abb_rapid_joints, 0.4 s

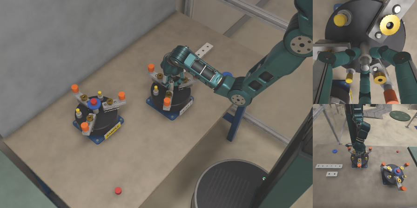R joints -1 13 98 -26 -81 -140, 501 -42 131, 0 0 -100, -74 67 0, 18, tips 0 -17 152, 16 9 152, -15 8 152. Torso joints 807. Camera 120 824 1221, 28 -53 -80, -88 -47 1
MoveAbsJ [-0.8,13.4,98.3,-26.1,-81.0,-140.4], vmax, fine, tool0;
g_MoveTo 18.3;
Set_thumb [0.0,-17.3,151.9];
Set_index [15.7,9.0,151.6];
Set_middle [-14.7,8.5,152.3];
Set_torso [807.2];

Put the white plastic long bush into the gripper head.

MoveAbsJ [-0.7,13.4,98.3,-26.1,-81.0,-140.5], vmax, fine, tool0;
g_MoveTo 29.2;
Set_thumb [0.0,-23.2,152.1];
Set_index [21.5,12.1,152.2];
Set_middle [-20.7,11.6,152.8];
